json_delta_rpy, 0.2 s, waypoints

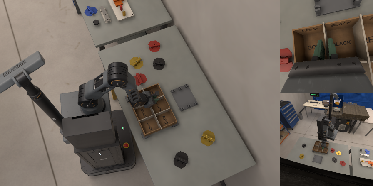R 51 -396 51, 17 -73 -67, -97 -22 0, 16. Base. Camera -542 -162 1613, 38 -8 -92, -18 -98 2

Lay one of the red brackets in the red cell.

{"arm": {"position": {"x": 1.3, "y": 0.4, "z": 8.9}}, "base": {"forward": -0.1, "left": 0.0, "turn_left": 0.0}}
